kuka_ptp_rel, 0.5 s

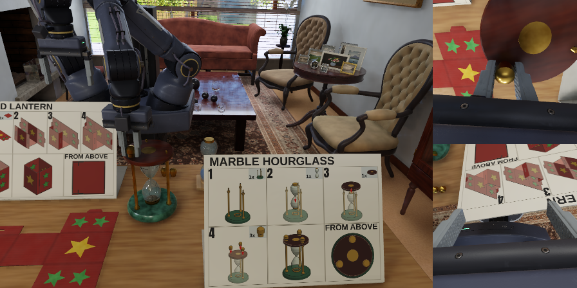R joints -37 9 -4 112 -18 71 41, 349 -94 348, 0 0 -100, 0 -100 0, 110. L joints -57 66 -74 92 46 65 154, 511 113 214, 0 0 -100, 6 100 0, 24. Torso joints 579. Base. Camera 1221 332 615, -89 0 -46, -2 100 3

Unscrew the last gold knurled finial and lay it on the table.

L: PTP_REL {A1 0.17, A2 -0.13, A3 0.21, A4 -0.21, A5 -0.26, A6 0.05, A7 -0.58}
L: GRIP(35.7)
